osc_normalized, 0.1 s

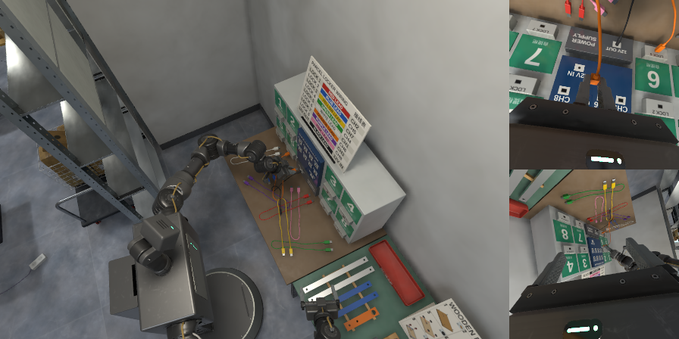R 540 -171 320, 18 80 -57, -98 22 0, 110. L 631 408 240, 67 7 -74, -11 99 0, 15. Base. Camera 378 -339 1643, 5 50 -86, 96 -26 -10

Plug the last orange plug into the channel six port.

[0.000, 0.000, 0.000, 0.000, 0.000, 0.000, -1.00, 0.026, 0.046, 0.014, 0.009, -0.009, 0.010, 1.00, 0.000, 0.000, 0.000]
